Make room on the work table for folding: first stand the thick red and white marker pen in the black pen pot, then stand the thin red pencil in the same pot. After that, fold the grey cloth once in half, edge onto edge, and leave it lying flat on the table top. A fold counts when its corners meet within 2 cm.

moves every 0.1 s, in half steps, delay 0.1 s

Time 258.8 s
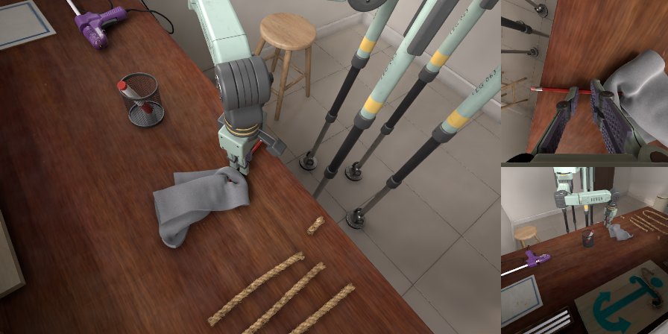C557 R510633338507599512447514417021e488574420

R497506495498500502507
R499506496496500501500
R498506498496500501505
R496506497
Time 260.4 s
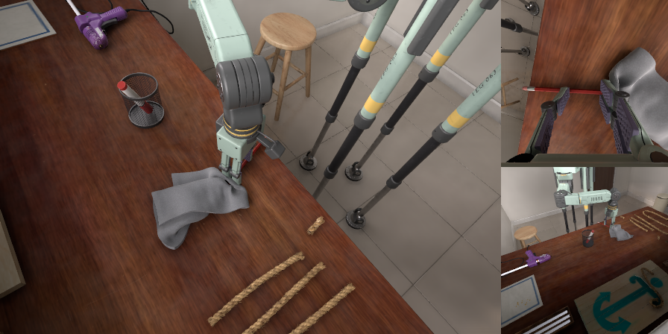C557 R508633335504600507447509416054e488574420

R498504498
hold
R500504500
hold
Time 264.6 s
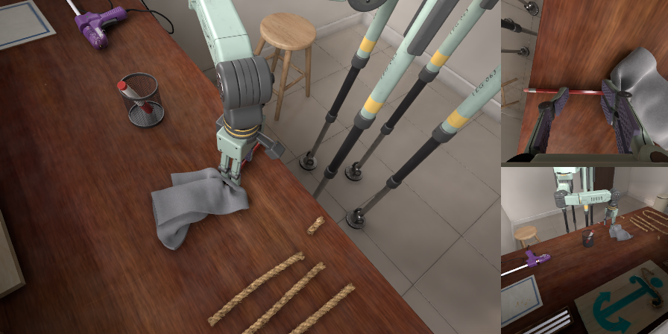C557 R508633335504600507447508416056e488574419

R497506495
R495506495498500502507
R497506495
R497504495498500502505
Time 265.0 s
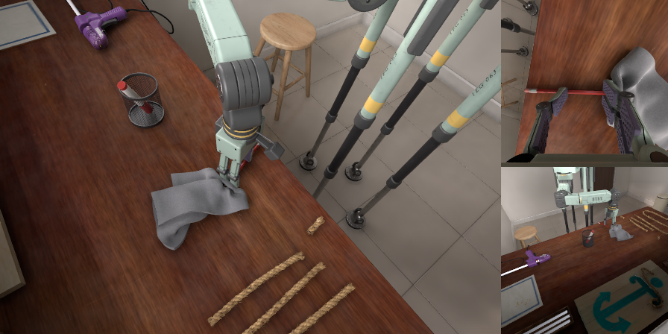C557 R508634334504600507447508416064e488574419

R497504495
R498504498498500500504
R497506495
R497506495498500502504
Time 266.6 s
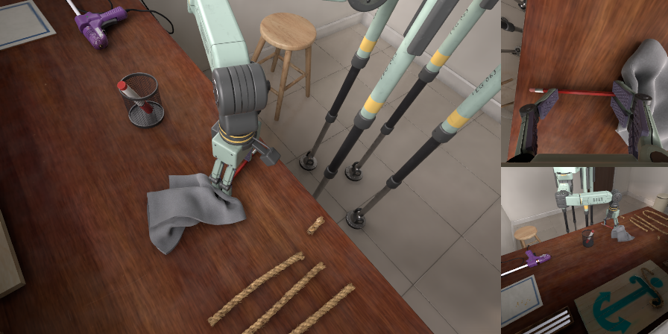C557 R506635332503600505447506416088e489575418

hold
hold
hold
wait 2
R500496500
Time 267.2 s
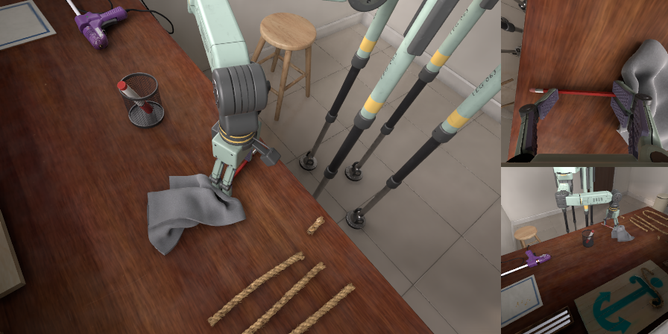C557 R506635332503600505446506416088e489575418

R498494500
R497492495
R493492491500500500491
R493494491
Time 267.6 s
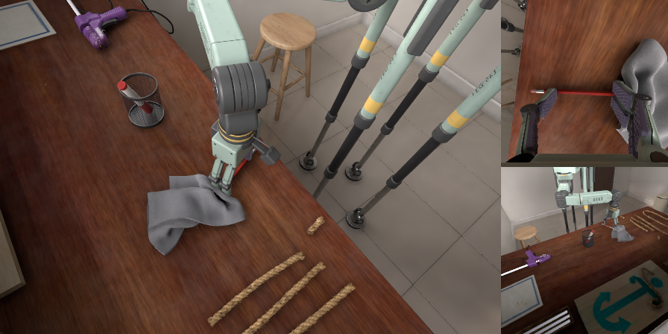C557 R506634331503600505446506416088e489574417

R493496491500500498481
R493496491
R496498489502500500484
R494498489502500500500
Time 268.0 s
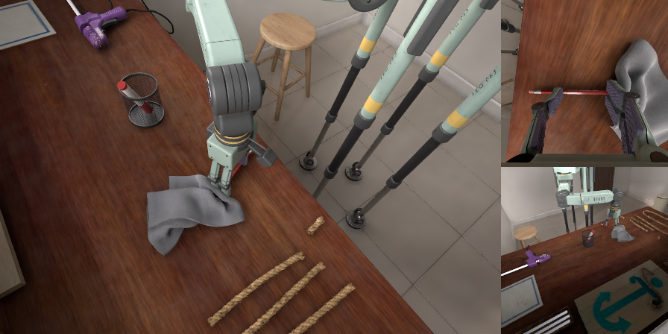C557 R504633329504600505446507416067e489574415

R494498489502500498483
R493498491502500498500
R494500489502500498484
R494500489504500499500
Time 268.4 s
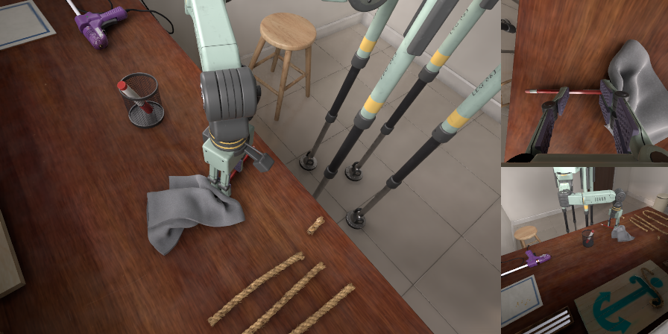C557 R503632327505600507447509416046e490573412

R493500491505500497484
R493498491505500497500
R494500489507500495483
R492500487511500494500
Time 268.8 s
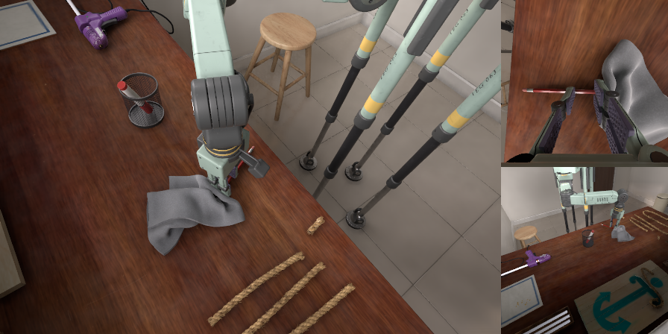C557 R501632325507599511447513416026e492574407

R494500489511500494500
R497500493507500497500
R498500498502500498500
R500500500
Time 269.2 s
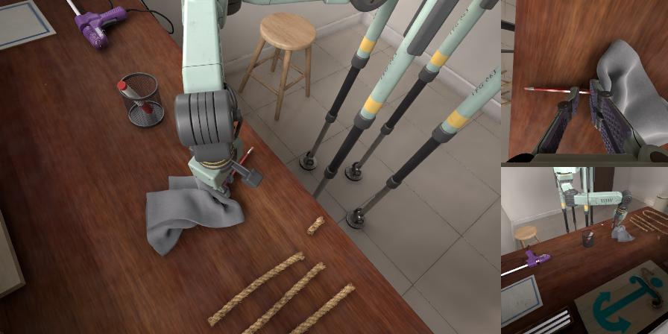C557 R500632323511598517447521417018e493574403

R500500500500500500491
hold
hold
hold
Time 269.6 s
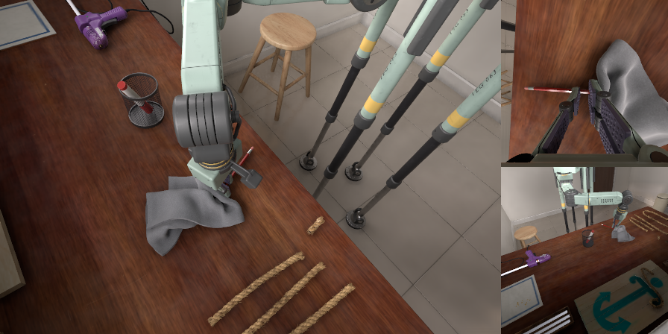C557 R500632323511598518447521418008e493574403

hold
hold
R500504502500498500500
R500510502500494500500
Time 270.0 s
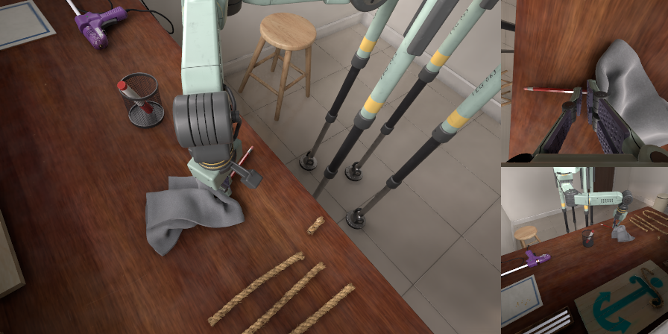C557 R500632323511598518448521417007e493574403

R500514502502492500500
R502514502
R502512502
hold
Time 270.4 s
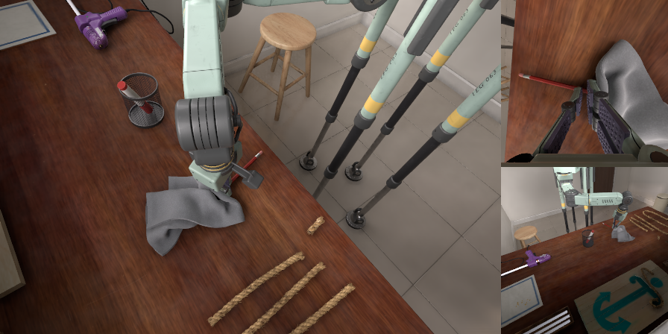C557 R500633323511598519451522416009e494574402

hold
hold
hold
hold
R500510502
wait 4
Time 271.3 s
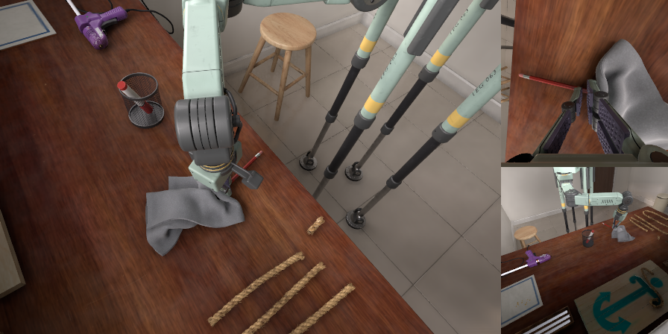C557 R500633323511598519450522416008e493574402

hold
R500512500498498502500
R500512500493498503500
R498512500493500505504
R498512498493500505500
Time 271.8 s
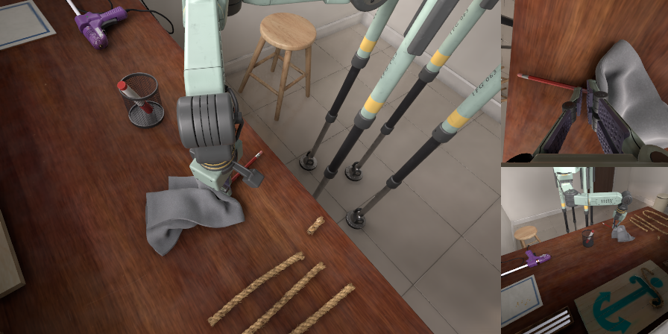C557 R500633323509598516450518415008e493574404

R496512497493500505508
R496512497
R497512495495500503504
R497512495495498503500
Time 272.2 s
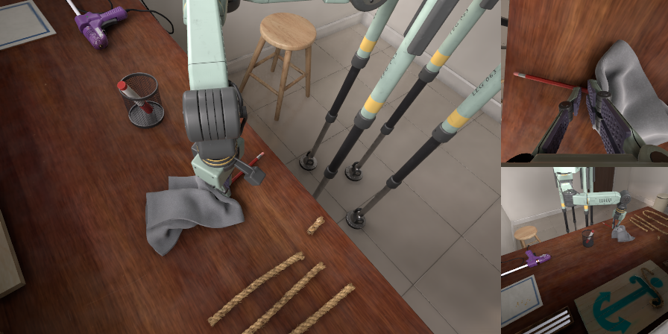C557 R500633323507599512450514415015e492574405

R497512495495498503504
R497512495
R497512495496500501504
R497512493496500501500
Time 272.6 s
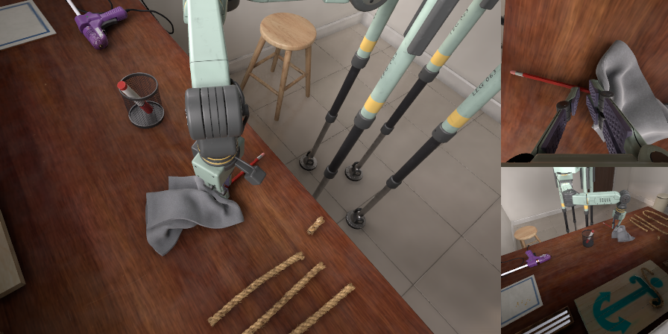C557 R500633322506599510450512414021e492574406

R497512493495500503505
R497512493
R497512493496500501504
R497512493496500501500
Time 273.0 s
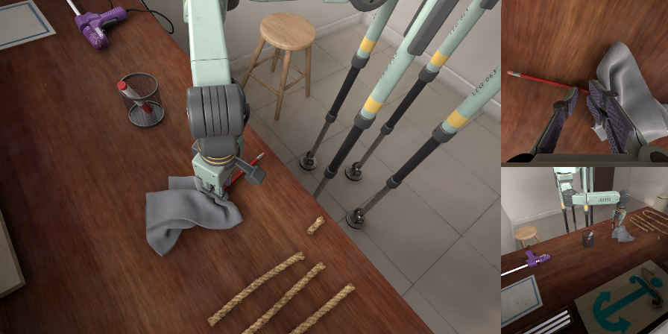C557 R499633321505599509450510414028e492574406

R497512493496502501503
R500502500500500500500
R502498502500500500496
hold
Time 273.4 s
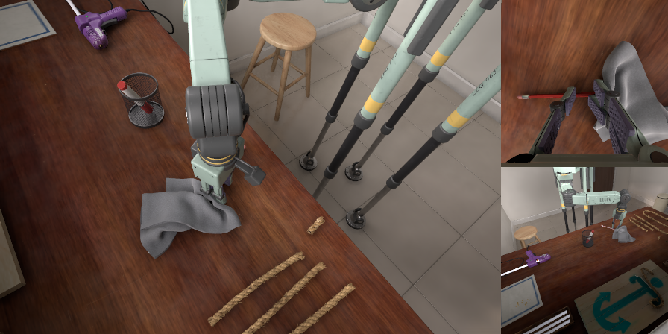C557 R499633321505599509450510414033e492574406

hold
hold
hold
hold
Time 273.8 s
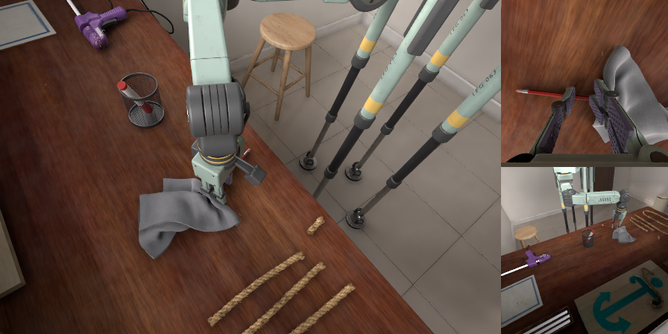C557 R499633321505600508450510414031e492573406

R500504500
hold
hold
hold
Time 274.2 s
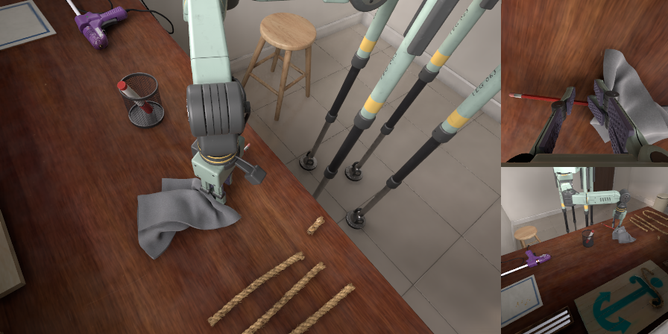C557 R500633321505600509450510414030e492574406

hold
hold
hold
hold
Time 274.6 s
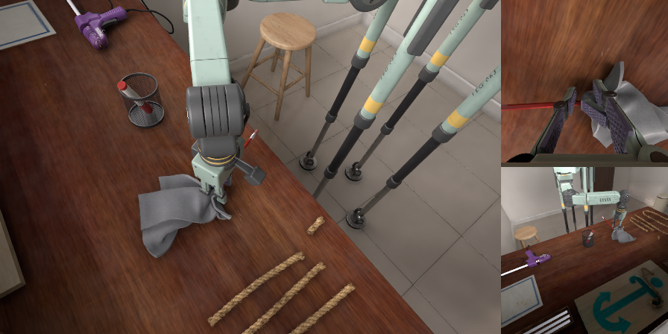C557 R499633321505600509450510414027e492574406

hold
hold
hold
R498500500
R500498500
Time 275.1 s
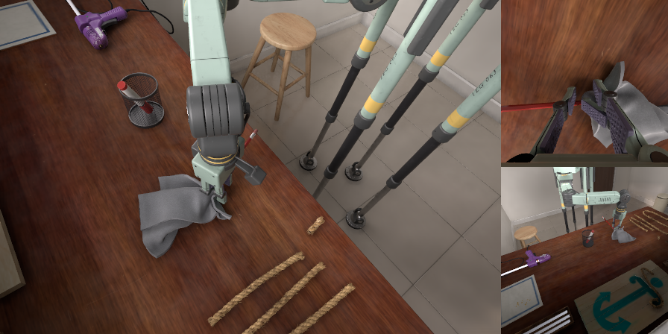C557 R499633321505600508450510414027e492573406

R500496500
R500496500
R498494500
hold
